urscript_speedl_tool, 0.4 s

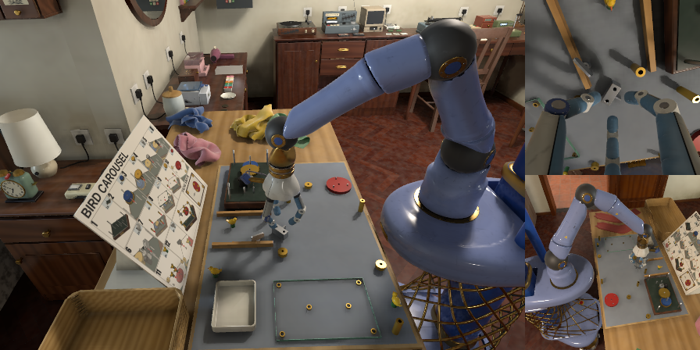R 33 581 610, 0 100 0, 70 0 71, 40, tips 0 -28 147, 24 14 147, -25 14 147. Base. Camera 648, -2 58 81, 100 3 0

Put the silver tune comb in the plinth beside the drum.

speedl(in_tool([-0.002, 0.003, 0.073, 0.00, 0.00, -0.02]), a=5)
rq_move(182)
set_thumb([0.000, 0.000, 0.000])
set_index([0.000, 0.000, 0.000])
set_middle([0.000, 0.000, 0.000])
set_base([0.000, 0.000, 0.000])
